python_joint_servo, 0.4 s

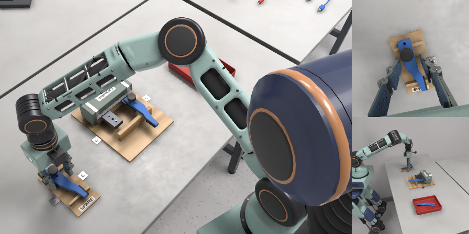R joints -5 62 59 89 -57 63 -119, 447 366 896, 0 0 -100, 29 -96 0, 46. Torso joints 386. Base. Camera -110 398 1845, 48 -35 -81, -53 -84 5
arm.servo_j([-0.090, 1.075, 1.022, 1.548, -0.993, 1.107, -2.081])
arm.gripper.move(0.046)
torso.move(0.386)
base.move(0.000, 0.000, 0.000)

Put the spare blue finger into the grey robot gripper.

arm.servo_j([-0.091, 1.077, 1.018, 1.551, -0.998, 1.098, -2.078])
